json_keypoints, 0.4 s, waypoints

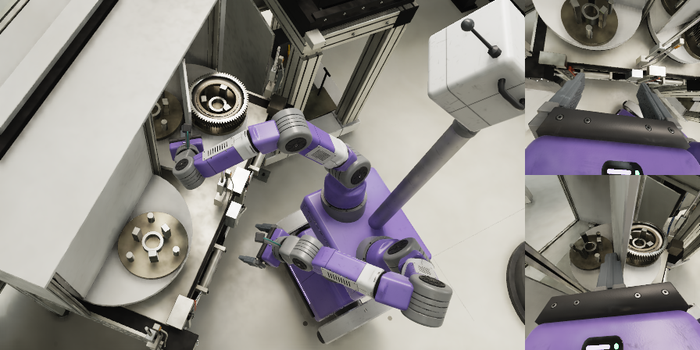R 453 -482 950, -30 -84 -45, -96 27 13, 0. L 417 -76 915, 33 -55 -77, -80 -59 9, 94. Camera 725 246 2221, -30 -35 -89, -88 45 12
{"right": {"points": [488.2, -381.0, 1004.6, 462.3, -484.5, 948.8, 443.2, -479.2, 951.3]}, "left": {"points": [378.0, -10.0, 1007.5, 371.5, -109.8, 920.1, 462.7, -42.1, 910.2]}}

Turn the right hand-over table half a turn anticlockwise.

{"right": {"points": [456.8, -376.0, 1007.2, 431.9, -478.6, 948.8, 408.1, -471.5, 951.9]}, "left": {"points": [374.7, -8.9, 1008.8, 368.5, -108.9, 921.5, 459.7, -41.1, 911.9]}}
